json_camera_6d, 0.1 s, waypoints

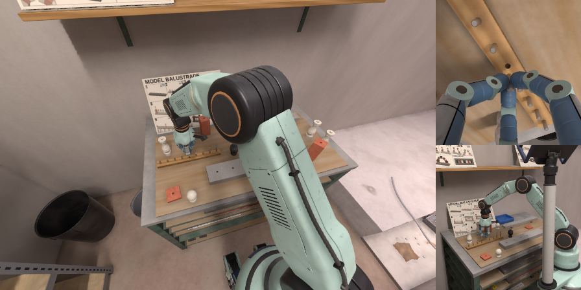R -142 28 718, 0 65 76, -71 54 -46, 3, tips 0 -8 147, 10 5 147, -8 5 146. Base. Head -14 50. Camera 646, 0 -64 -77
{"arm": {"position": [-0.142, 0.028, 0.718], "rotation": [0.708, 0.541, -0.454, -0.706, 0.539, -0.458], "gripper": 0.003, "thumb": [0.000, -0.008, 0.147], "index": [0.010, 0.005, 0.147], "middle": [-0.008, 0.005, 0.146]}, "base": [0.000, 0.000, 0.000], "head": [-0.244, 0.872]}

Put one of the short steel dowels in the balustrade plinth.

{"arm": {"position": [-0.109, 0.020, 0.690], "rotation": [0.700, 0.547, -0.460, -0.714, 0.535, -0.451], "gripper": 0.000, "thumb": [0.000, 0.000, 0.143], "index": [-0.001, -0.001, 0.140], "middle": [0.002, 0.000, 0.140]}, "base": [-0.001, 0.000, 0.000], "head": [-0.244, 0.873]}
